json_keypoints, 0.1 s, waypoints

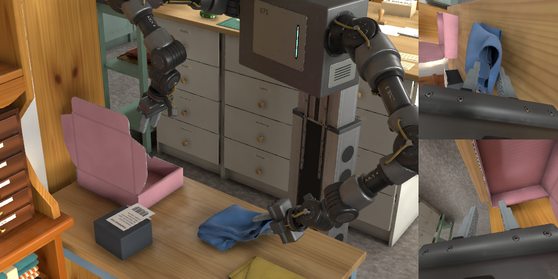R 429 -268 173, 8 -37 -93, 97 22 0, 40. L 392 225 45, 16 -83 -54, -10 53 -84, 31. Base. Camera 1425 1277 1109, -55 -68 -47, -78 63 0
{"right": {"points": [418.7, -223.5, 284.5, 399.4, -274.2, 173.3, 458.4, -260.8, 173.4]}, "left": {"points": [373.3, 323.9, 109.7, 389.6, 237.9, 23.8, 394.8, 211.2, 66.4]}, "base": [0.0, 0.0, 0.000]}

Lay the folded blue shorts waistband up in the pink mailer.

{"right": {"points": [419.1, -223.0, 284.1, 399.7, -273.7, 172.9, 458.7, -260.3, 172.9]}, "left": {"points": [373.7, 325.6, 113.5, 389.9, 240.4, 26.8, 395.1, 213.3, 69.1]}, "base": [0.0, 0.0, -0.001]}
